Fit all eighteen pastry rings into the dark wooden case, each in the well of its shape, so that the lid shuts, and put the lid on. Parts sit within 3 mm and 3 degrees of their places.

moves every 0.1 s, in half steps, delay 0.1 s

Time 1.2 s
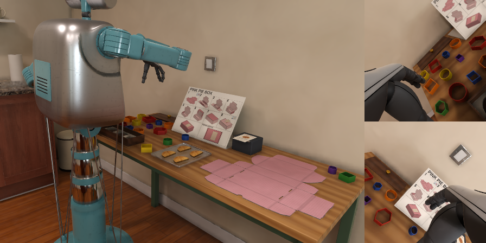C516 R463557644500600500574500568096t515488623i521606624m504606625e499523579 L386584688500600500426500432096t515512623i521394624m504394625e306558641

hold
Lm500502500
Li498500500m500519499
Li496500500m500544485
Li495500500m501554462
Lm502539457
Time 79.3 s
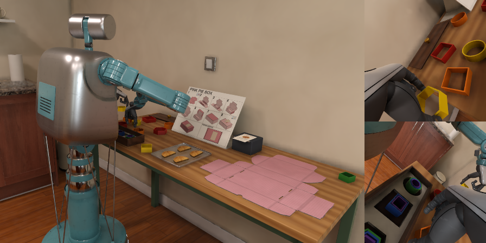C516 R438621649500600501436499577038t515511624i515583626m507544574e501571576 L396621745500600501405501468033t515486624i515421625m506455563e307567709

R599498458497532500500 L394500479
R593498463500530500500 L405500480497504500500e471314507
R589498464500528500500 L411500480497504500500e504332504
R584500465499528499500 L410498486499502501500
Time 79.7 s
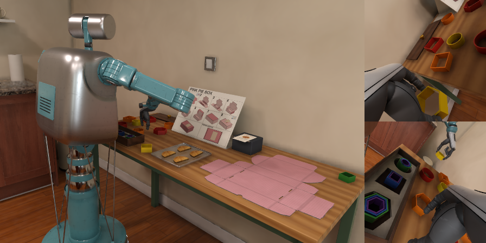C516 R456621641500600501453499588038t515511624i515583626m507544574e503566560 L377621741501600500404501471033t515486624i515421625m506455563e298541709

R583500467499526499500 L410498489501500501500
R581498465500526500500 L410498489
R583498464500528500500 L409500485499502501500
R587498463499530499500 L405502480499504501500
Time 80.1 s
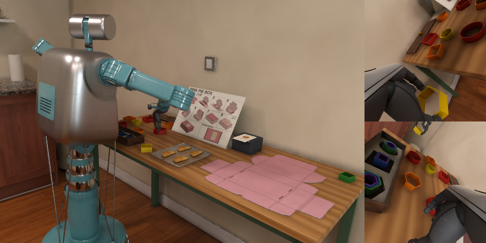C516 R475620633500600500474500596038t515511624i515583626m507544574e501559542 L356620738500600501404501471033t515486624i515421625m506455563e291524700

R594498462499532499500 L398502478499504501500
R602496458500532500500 L394502479499504501500
R605496455500534500500 L396502480500504500500e456512432
R605496455500534500500 L408502480e461518435
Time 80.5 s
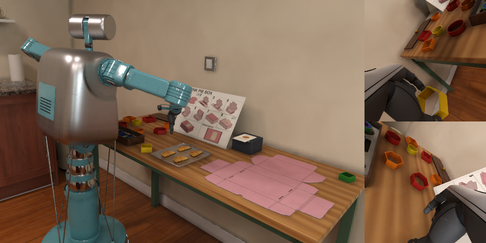C516 R493620625500600500494500600038t515511624i515583626m507544574e499554533 L337621734500600500404500473033t515486624i515421625m506455563e284524690

R602496458499532499500 L427502484499502501500e473518452
R596498460499530499500 L448502490e482514465
R584498465500528500500 L472500495
R568498472500522500500 L490500498500500500500
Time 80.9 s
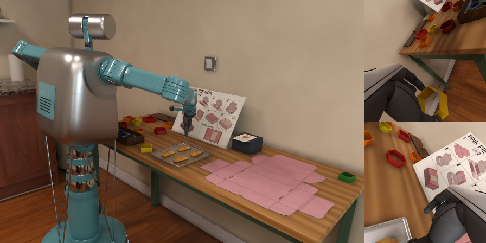C516 R516619615500600500519500598038t515511624i515583626m507544574e495548526 L323621731500600500403500474033t515486624i515421625m506455563e277528678

R552500478
R538500485
R520500493
hold
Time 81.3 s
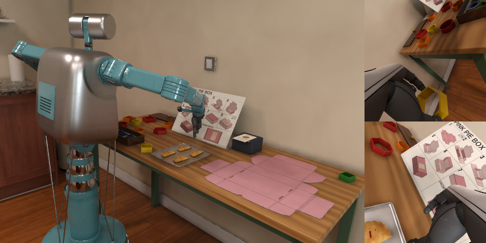C516 R524619612500600500524500597038t515511624i515583626m507544574e495548525 L323621731500600500403501474033t515486624i515421625m506455563e277528678

hold
hold
B500498500
B500492500
B501484500
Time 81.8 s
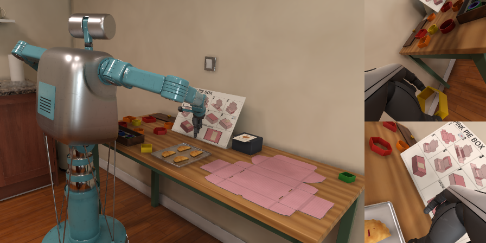C516 R525619612500600500524500597038t515511624i515583626m507544574e496548524 L323621731501600500403501474033t515486624i515421625m506455563e278528677

B501477500
B502470500
B502464500
B502458500
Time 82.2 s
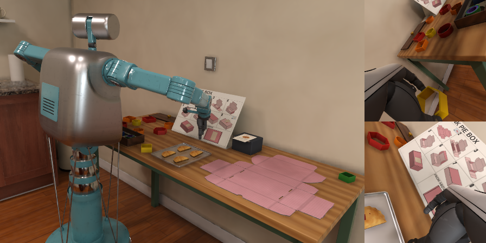C516 R533619604500600500524500597038t515511624i515583626m507544574e506548516 L331621724501600500403501474033t515486624i515421625m506455563e287528669

B502452500
B503446500
B503442500
Lt502486498 B503438500
